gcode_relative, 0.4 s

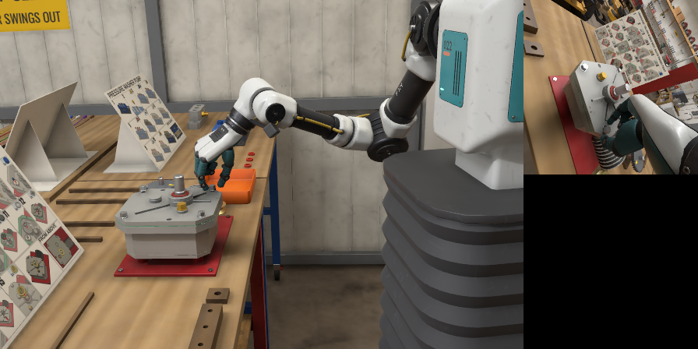R 450 -370 1020, 12 -25 -96, 92 38 1, 11, tips 16 28 125, 15 65 125, 6 44 73, -10 41 62, -21 39 57. Base. Camera 446 815 1442, -9 -94 -32, -99 11 -4

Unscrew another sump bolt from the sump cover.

G91 G1 X1.2 Y-0.6 Z-0.4 A16.3 B4.3 C-42.9 S11.8
M100 (ring) 0.0 0.0 2.3
M100 (little) -0.2 -0.1 1.1
